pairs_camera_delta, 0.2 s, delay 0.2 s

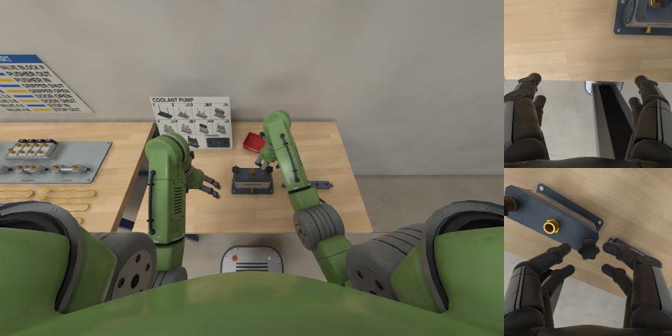R 78 -8 730, 0 50 86, 86 -43 25, 43, tips 18 -31 146, 18 29 146, -18 29 146, -18 -29 146. L -199 86 619, 0 50 87, 100 0 0, 126, tips 18 74 147, 18 -74 147, -18 -74 147, -18 74 147. Base. Head 0 60. Camera 842, 0 -50 -87

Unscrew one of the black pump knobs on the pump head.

R: position x=+2 y=+10 z=+23 rotation rx=+0.1 ry=+0.0 rz=+0.0 grip=+1 thumb thumb_x=+0 thumb_y=+1 thumb_z=+0 index index_x=+0 index_y=-1 index_z=+1 middle middle_x=+0 middle_y=-1 middle_z=+1 ring ring_x=+0 ring_y=+1 ring_z=+1 | L: position x=+0 y=+0 z=+0 | base forward=+0 left=+0 turn_left=+0.0 | head pan=+0.1 tilt=-0.1
